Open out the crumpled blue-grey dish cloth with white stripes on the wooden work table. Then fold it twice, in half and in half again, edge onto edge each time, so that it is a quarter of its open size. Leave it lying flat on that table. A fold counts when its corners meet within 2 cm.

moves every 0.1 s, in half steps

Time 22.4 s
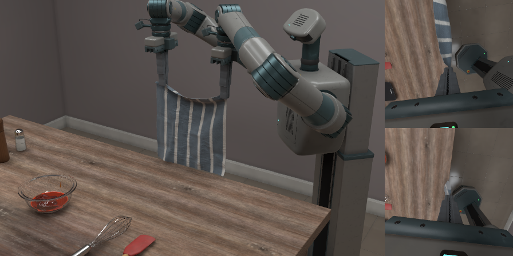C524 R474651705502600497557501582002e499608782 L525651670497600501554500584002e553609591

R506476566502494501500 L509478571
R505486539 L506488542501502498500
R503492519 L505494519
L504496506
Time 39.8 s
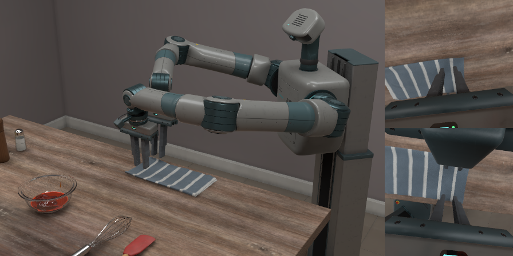C524 R469715692494599491417499555026e485640783 L456715672502599511416495554027e519643611

R606476415498500506500 L612476426
R612486413498500504503 L618488422501502498503
R613494414497500503500 L620494423
R613496414497500503500 L620498423499500497500
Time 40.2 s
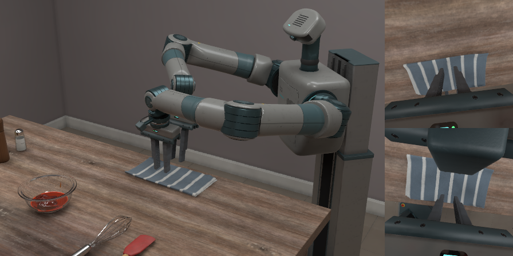C524 R487713677491599490417498555029e486636770 L475713659501599512417495555030e532640593

R615498415497500503500e519482399 L622500424
R615500415497498503500 L620500423
R606504421497498503500 L613504429
R595506430497498503503 L600506439
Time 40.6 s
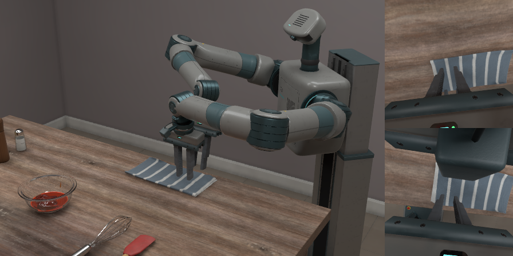C524 R505713663489599489416497555029e489632753 L494713646502599511416495554030e548640577

R576510446497500503500 L580510452
R559510460497500503500 L562510463
R536506476497500503500 L539508480
hold
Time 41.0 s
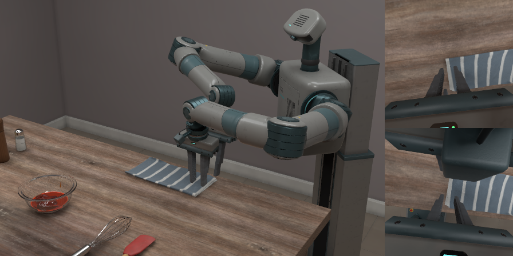C524 R514715656487598488417496555032e493632743 L503715640502599511416496554030e558643570

hold
hold
hold
L502498501
hold
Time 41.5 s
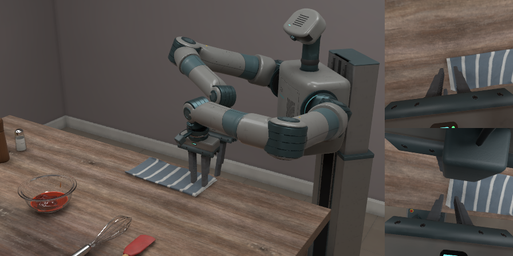C524 R514715656487598487417496555032e493632742 L504715640503599511416496555030e558643569

hold
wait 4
L500496504
hold
hold
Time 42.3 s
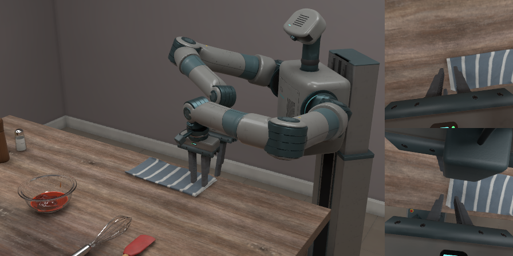C524 R514715656487598487417496555032e493632742 L504715640503599511416496555030e558643569

hold
hold
R504516506 L504516506499500502500e494502504
R504532511502500501500 L505532509
R504544511 L505544509
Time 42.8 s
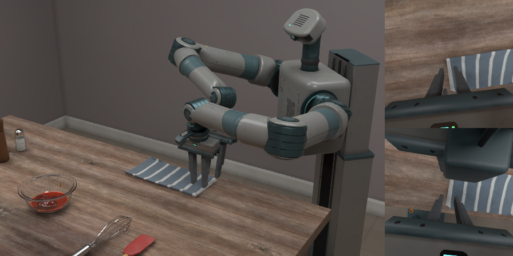C524 R514717656487598487417496555032e493633742 L504717640502599511416496555030e558643570

R503544508 L502544505
R503536503 L503536503
R501526503 L501526503
R498514506 L500514504
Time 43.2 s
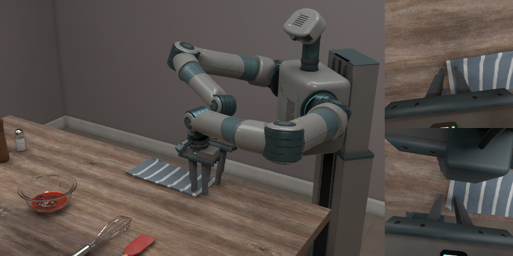C524 R515724657487598488417495555032e492637741 L504724641502599511416496555030e557646569

R495508507502500501492 L495506507501500503493
R492508509501500503500 L492506508
R489508510503500503491 L489506510503500503491
R486508512 L489506510
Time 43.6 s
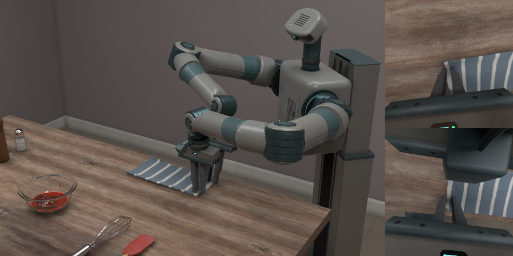C524 R514723657486598488417494555016e492637741 L503724641501599511416495554016e556646570

R489508510502500501494 L489506510501500503493
R489508510 L490504509
R492506508500500500495 L493504506500500500495
hold
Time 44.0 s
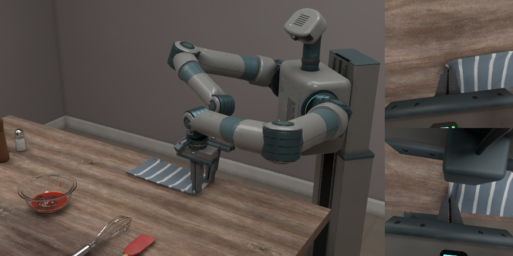C524 R512723658485598489417494555004e491637742 L501724643500599511416493555003e555646570

R498504506 L499502502
R499502506 L499500502
R499500506 L499496502
R498490506502500501490 L498486504
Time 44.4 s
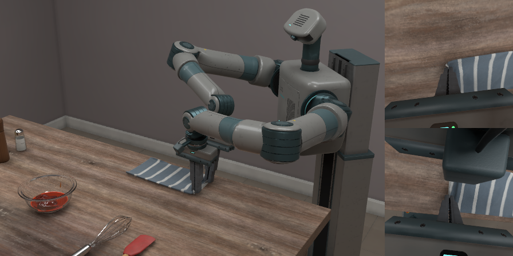C524 R512723659485598489417493555003e491636743 L501724643500599512416494555003e555646570

R497476507 L496474505
R490462513e502476516 L487460510
R484452517e500472524 L483452514
R485462515e499480522 L486462513
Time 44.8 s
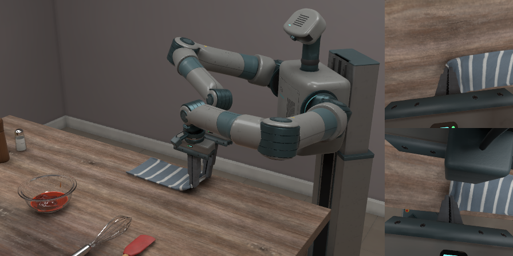C524 R510718660485598489417493555003e492633745 L499718644500599512416493555003e554644572

Re499492513 L492478509
hold
hold
hold
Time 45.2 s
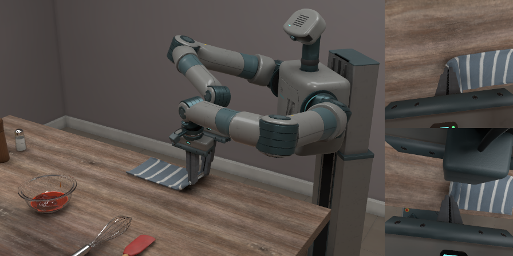C524 R509716661485598490417493555003e492632746 L498716645500599512416494554003e553643573

hold
hold
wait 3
R491486511495500491500 L490486509497500497500
R476474520489500484500 L477474518493500491500
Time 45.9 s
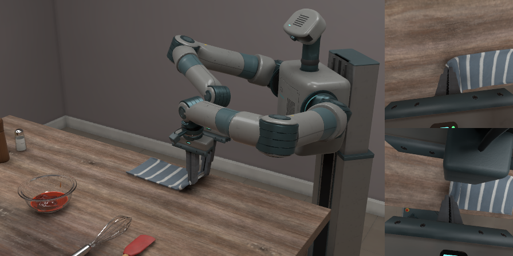C524 R509716661486598489416494555003e491632747 L498716645500599512416494554003e553642573

R455462533484500476500 L456460531491502485500
R439458546482500475500 L440456544489500484500e418464578
R425460553483500473500 L426458551489500484500e409466594
R416466558484500476500 L417466556488500486500
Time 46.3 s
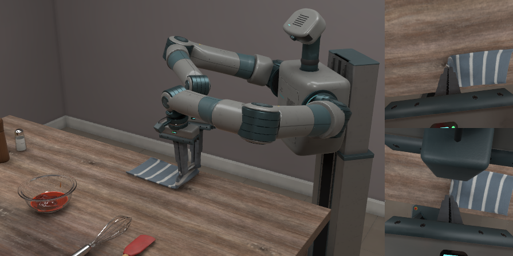C524 R499710667499598480417510554003e486636764 L489709651509599506417504555003e541637585

R413474561485500474500 L412474558488500486500
R410484563484500476500 L409484561488500486500
R410494563484500476500 L408492563488500486500
R407502564482500475500 L408502563488500486500
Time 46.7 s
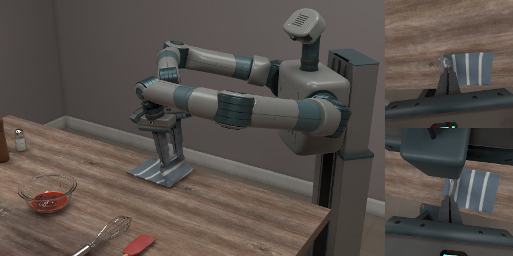C524 R484706677513595471419527553003e483645781 L474706660519598500417515554003e526635604

R408510563482500475500 L410510562490500487500
R410520562485500474500 L411520560490500487500
R419530557484500476500e498568540 L415530555488500486500
R428538552484500476500e499562528 L425536548488500486500
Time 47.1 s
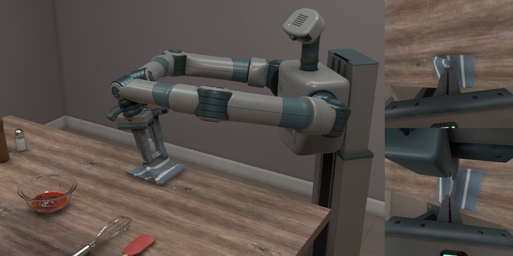C524 R469709687527589462425544549003e483657791 L459709671528596495419526553003e513640628

R441540540484500476500e496570515 L440538539488500486500
R457538529486500477500e498598495 L457536529490500489500
R475524518490500483500e501590492 L476524516492500492500
hold
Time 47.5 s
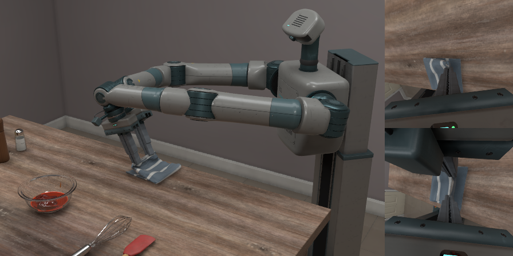C524 R461715692537581455431556545003e483670793 L450715676535593490422534552003e506650652

hold
R505500498 L506500496
hold
hold
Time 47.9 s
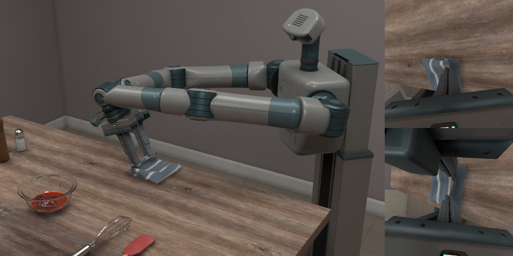C524 R460716693539580454432559544003e483673793 L449716677535593489422536551003e506651654

hold
R499510502e501520492 L502510501
R496518505e503540488 L499518502
R496524505e504550486 L497524503
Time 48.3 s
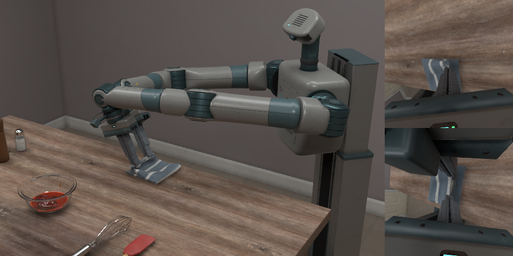C524 R460717693539580454432559544003e483675793 L449717677536593489422536551003e506652655

R495522507500500500510e503542488 L497522503499502502510
R498514504500500500508e502528490 L499512502499502502508
R500504500500500500505e500514489 L502502501500500500505
R505494498e499506491 L507496499500500500500
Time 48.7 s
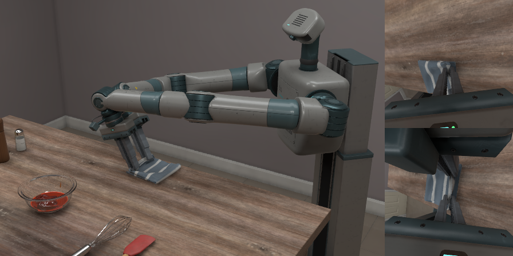C524 R458721694539579454432559544011e483681792 L448720678535593489422536551018e506654658

R508490497 L512494497
R508488497 L514490493
R506484496503500503500 L512486492501500503500
R498478504509500515500 L502480496507500514500
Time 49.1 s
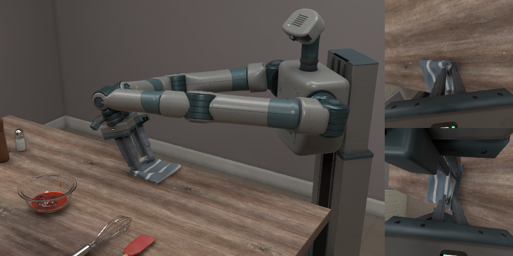C524 R459719694539580454432559544018e483680792 L448719677535593489422536551018e506653655

R491476511517500527500 L495474502517500527500
R487472516522500535500 L489468504524500536500
R487470514525500539491 L489466504525500537492
R501478507525500537500 L492472499519500528500
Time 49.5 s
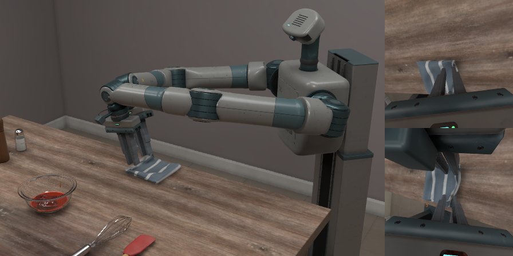C524 R457715696525590463424541550009e483672793 L447715677519598498418517554014e509645637

R518488499523500534492 L493486491510500517486
R530508491521500533500 L496510485502500510500
R533524488520500530500 L494530484
R525536493517500527500 L491546490498500504500
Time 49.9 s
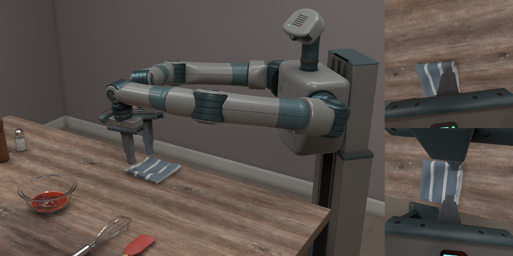C524 R460715695506597475418519554000e482666791 L445715676511599502417508555000e511644630

R513540501515500522500 L489550500498500504500
R498532514509500515500 L489544506
R491524527 L490530509
R485516535 L496518505
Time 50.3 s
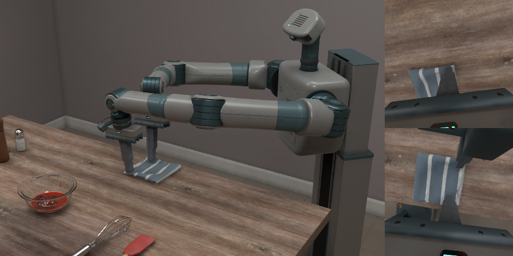C524 R461721697497598482417507555000e482667791 L443723676509600501417507555000e510648631

R486514533
R491514522
R495514511
R498512504
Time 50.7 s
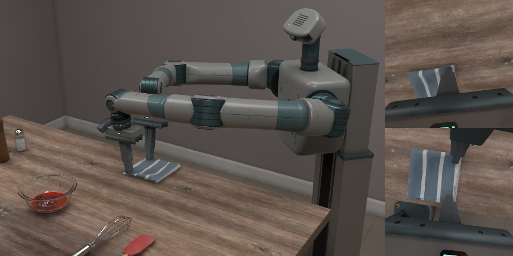C524 R459723701496598481416507554000e483668795 L443723676509600501417507555000e510649632

R499508502 L502500501
R499490502 L502484501
R498468504 L504462500
R492446508 L515436491
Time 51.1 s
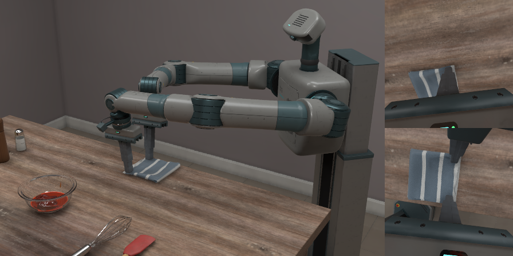C524 R458722701497598482417507555000e483667795 L443722676509600501417507555000e510648632

R486430512500500500523 L531416479500500500523
R477426518 L549414462
R469430521500500500535 L562420448500500500527
R460436528 L571434437
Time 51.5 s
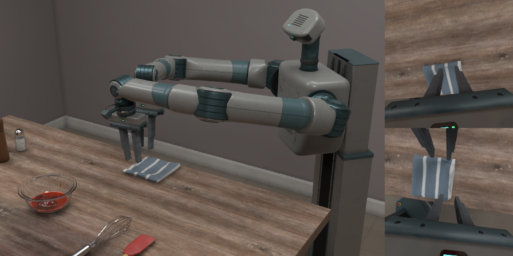C524 R455711704497598482417507555035e483661795 L449708671509600501417507555035e515639624

R452442530502500501512 L576446430501500498511e551460413
R448448534 L578456425e556466411
R447452536499500502503 L579462423501500498504
R449460537 L576468426
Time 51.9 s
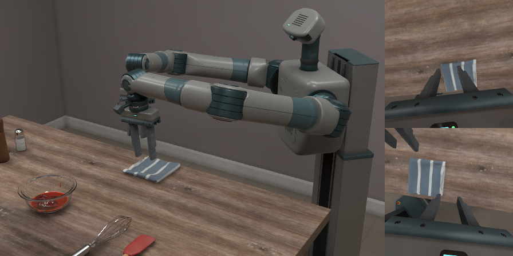C524 R446702709497598482416507554050e484656796 L461701659509600502417506555050e524632608

R453464534 L569474436
R460472526 L557478448
R469480521 L543482460
R483488514 L528488475
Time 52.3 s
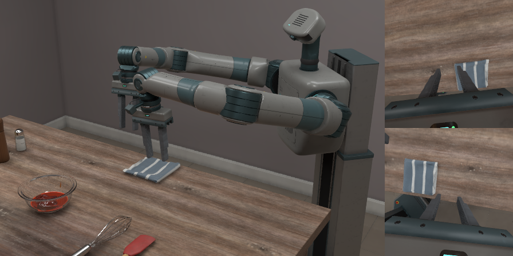C524 R439697714496598481416507554050e484654797 L470697649509600502417506555050e533630597

R492492508
hold
hold
hold
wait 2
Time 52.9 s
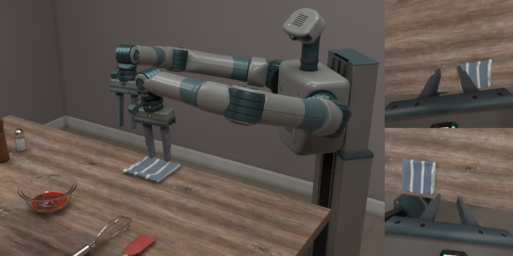C524 R438696715496598481416507554050e484653797 L472696648510600502417507555050e534630595

R503498499 L503498499
R503498497
hold
hold
hold
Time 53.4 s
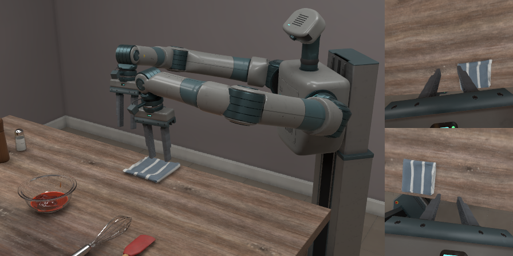C524 R438696714496598481416507554050e484653797 L472696648510600502417507555050e534630595

hold
hold
hold
hold
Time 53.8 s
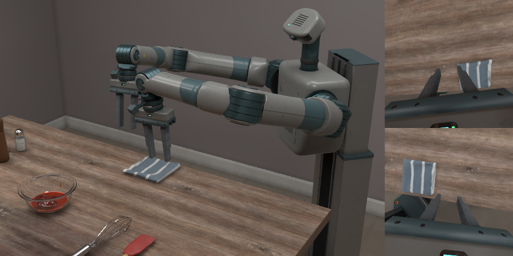C524 R438696714496598481416507554050e484653797 L472696648510600502417507555050e534630595

hold
hold
hold
hold
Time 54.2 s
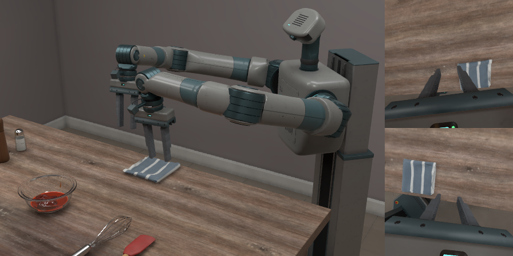C524 R438696714496598481416507554050e484653797 L472696648510600502417507555050e534630595

done
